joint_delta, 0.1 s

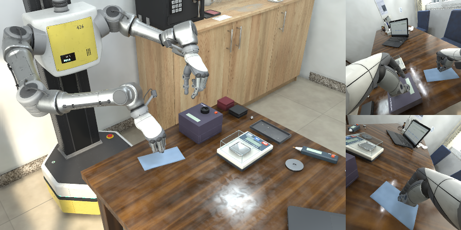R joints 71 27 -50 64 -135 70 -123, 789 -15 799, 0 17 -98, 99 -12 -2, 0, tips 17 43 134, 18 55 135, 7 47 78, -11 44 69. L joints 59 44 -33 102 54 -86 57, 738 173 939, -2 -27 -96, -100 1 2, 11, tips 15 -31 134, 16 -70 135, 7 -47 80, -11 -44 72. Torso joints 572. Camera 1547 -550 1555, -66 52 -55, 63 77 -3

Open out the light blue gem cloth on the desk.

R490497493498493488505500t500504499i501495499m500500497r500501498 L500500500500500500500501t499500500i500499500m500500500r500500500
